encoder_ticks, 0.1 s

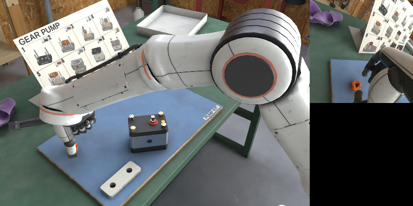R joints -11 34 91 -60 48 74, 750 43 43, 0 1 -100, 73 -68 0, 26, tips 23 34 155, 24 99 156, 9 62 105, -14 57 93, -30 55 85. Torso joints 505. Base. Camera 199 396 708, 44 -62 -64, -82 -58 0
1918,2432,3086,1370,2599,2892,26,23,34,155,24,99,156,9,62,105,-14,57,93,-30,55,85,505,0,0,2048

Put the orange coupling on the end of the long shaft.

1918,2449,3095,1353,2577,2929,26,24,34,155,23,99,156,9,61,105,-14,57,93,-30,55,84,505,0,0,2048
